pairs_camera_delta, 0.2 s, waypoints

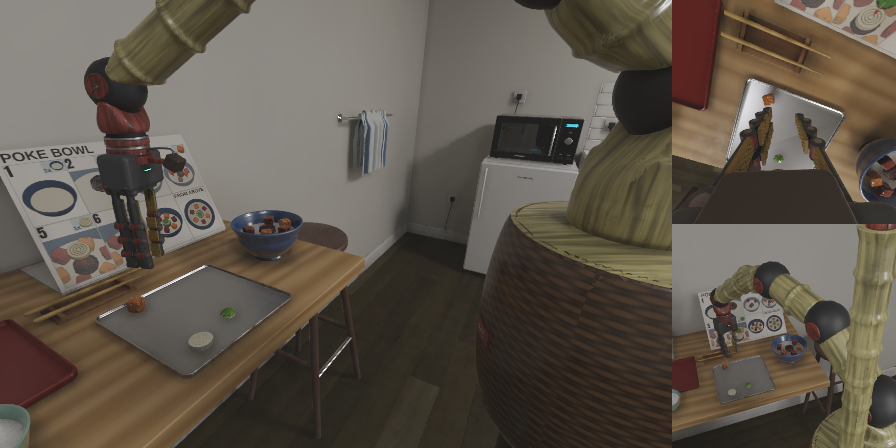R -341 49 622, -2 94 35, 13 -34 93, 37. Base. Camera 1242, 2 -94 -35

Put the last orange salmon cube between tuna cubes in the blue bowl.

position x=-26 y=+37 z=-16 rotation rx=-0.1 ry=-7.8 rz=-2.7 | base forward=+1 left=+0 turn_left=+0.0
